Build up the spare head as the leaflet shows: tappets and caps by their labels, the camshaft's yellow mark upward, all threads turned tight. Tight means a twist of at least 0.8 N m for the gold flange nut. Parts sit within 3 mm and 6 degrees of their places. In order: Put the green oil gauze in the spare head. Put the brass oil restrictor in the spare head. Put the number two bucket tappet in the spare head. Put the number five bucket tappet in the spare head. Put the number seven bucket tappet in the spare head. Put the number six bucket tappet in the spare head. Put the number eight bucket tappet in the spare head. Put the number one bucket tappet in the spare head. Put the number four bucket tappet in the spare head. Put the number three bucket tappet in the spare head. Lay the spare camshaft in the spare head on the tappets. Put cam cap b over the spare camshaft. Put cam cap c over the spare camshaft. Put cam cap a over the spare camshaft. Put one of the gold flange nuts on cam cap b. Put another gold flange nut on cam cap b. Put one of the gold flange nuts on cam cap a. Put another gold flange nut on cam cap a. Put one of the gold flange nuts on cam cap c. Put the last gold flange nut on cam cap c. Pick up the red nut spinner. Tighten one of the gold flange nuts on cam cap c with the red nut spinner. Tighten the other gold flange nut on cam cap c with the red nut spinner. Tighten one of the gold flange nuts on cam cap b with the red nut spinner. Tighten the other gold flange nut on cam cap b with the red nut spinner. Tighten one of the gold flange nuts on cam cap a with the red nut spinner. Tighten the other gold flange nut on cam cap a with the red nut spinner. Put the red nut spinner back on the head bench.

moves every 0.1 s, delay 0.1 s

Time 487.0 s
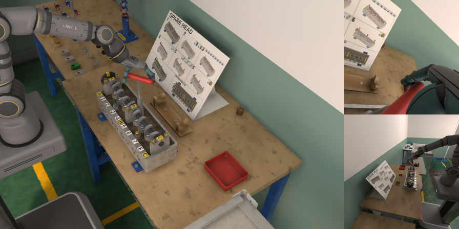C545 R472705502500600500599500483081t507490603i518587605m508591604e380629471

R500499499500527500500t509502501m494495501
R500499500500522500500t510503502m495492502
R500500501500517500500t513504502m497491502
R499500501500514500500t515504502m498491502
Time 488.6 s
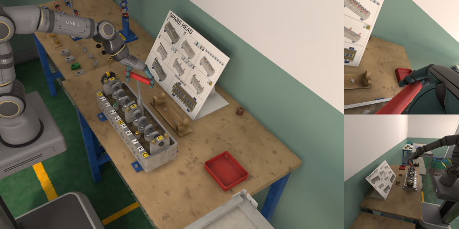C545 R471704501499600500598501481065t513505605i518577605m503589605e380629471

R500495499501455500500t500509500i500488500
R502493498501454499500t500509500i500488500
R502492498501454499500t500508500i500499500m500497500
R503492499501455498500t500502500i500499500m500498500
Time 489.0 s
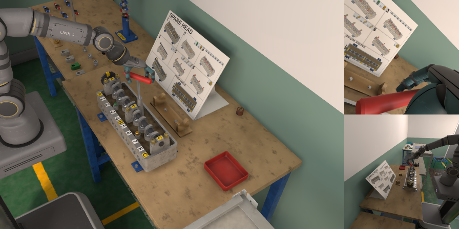C545 R471703501498600499597502524051t513513605i518565605m504588605e377629470

R503493500501465498500t500503500i500497500m500493500
R502496501501478498500m500489500
Rt500502500m500487500
R501499500m500488500
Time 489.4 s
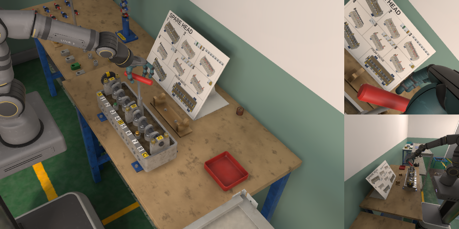C545 R472701501500600500582500557041t513517605i518563605m504577605e379629469

Rm500488500
Rm500488500
Rt500505499i500495499m499500500
R500500500500499500500t500499500i500499500m500499500
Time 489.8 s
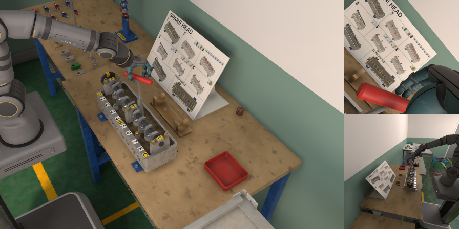C545 R472701501501600500582500557034t513517604i518562605m504565605e379629469

R500499500500489501500t500503500i500495500m500496500
R499498501500474501500t500503500m500495500
R499497502500463501500i500496500m500495500
R499497503501458500500t500504500i500495500m500495500
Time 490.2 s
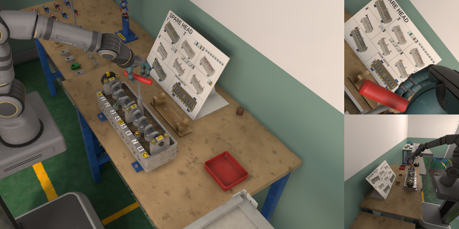C545 R471701501500600499569501573026t513521604i518557605m503562605e382629469

R500497503501466500500i500495500m500495500
R500498501501479500500t500503500i500495500m500495500
Rt500503500i500495500m500495500
Rt500499500i500500499m500495500
